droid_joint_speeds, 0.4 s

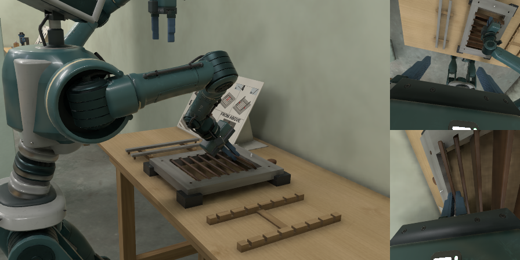R joints 101 2 -128 88 -129 59 20, 575 1 865, 70 -4 -71, -72 0 -70, 6. L joints 131 38 -90 87 124 -115 57, 404 189 1242, 0 0 -100, 0 -100 0, 110. Torso joints 367. Base. Camera -176 -1083 1344, 46 84 -29, 88 -48 1

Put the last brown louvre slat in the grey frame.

[-0.05, 0.02, -0.01, -0.05, -0.05, -0.08, -0.01, 1.00, 0.00, 0.00, 0.00, 0.00, 0.00, 0.00, 0.00, 0.00, 0.000, 0.000, 0.000, 0.000]
